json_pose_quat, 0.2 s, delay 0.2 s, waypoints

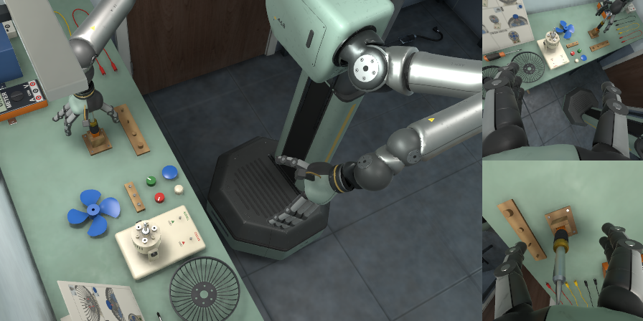R 663 -205 918, -1 0 -100, 94 -34 -1, 120, tips 0 -70 145, 23 69 147, 0 68 147, -23 99 132. L 431 360 1200, 47 -49 -73, -57 -80 18, 126, tips 0 76 145, 23 -74 147, 0 -74 147, -23 -74 147. Base. Camera 908 705 2250, -36 -37 -86, -83 55 11
{"right": {"position": [0.663, -0.205, 0.918], "rotation": [0.004, -0.817, -0.576, 0.003], "gripper": 0.120, "thumb": [0.000, -0.070, 0.145], "index": [0.023, 0.069, 0.147], "middle": [0.000, 0.068, 0.147], "ring": [-0.023, 0.099, 0.132]}, "left": {"position": [0.431, 0.360, 1.200], "rotation": [0.188, 0.896, -0.252, 0.315], "gripper": 0.126, "thumb": [0.000, 0.076, 0.145], "index": [0.023, -0.074, 0.147], "middle": [0.000, -0.074, 0.147], "ring": [-0.023, -0.074, 0.147]}, "base": [0.000, 0.000, 0.000]}

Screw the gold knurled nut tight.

{"right": {"position": [0.664, -0.206, 0.918], "rotation": [0.005, -0.685, -0.729, 0.001], "gripper": 0.100, "thumb": [0.000, -0.058, 0.145], "index": [0.023, 0.059, 0.146], "middle": [0.000, 0.058, 0.147], "ring": [-0.023, 0.103, 0.129]}, "left": {"position": [0.431, 0.359, 1.201], "rotation": [0.187, 0.896, -0.252, 0.315]}}
